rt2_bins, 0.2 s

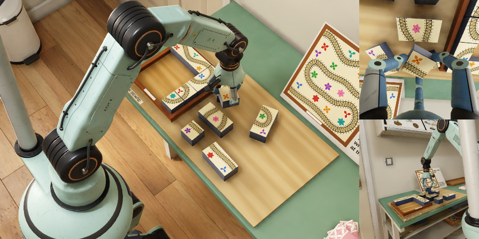R 488 -28 120, 0 0 -100, 42 91 0, 58, tips 0 -35 146, 33 19 146, -33 19 146. Base. Camera -105 -651 1345, 28 45 -85, 78 -62 -7

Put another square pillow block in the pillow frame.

0 122 136 128 130 128 99 178 128 128 128 128 128 128 128 128 128 128 128 128
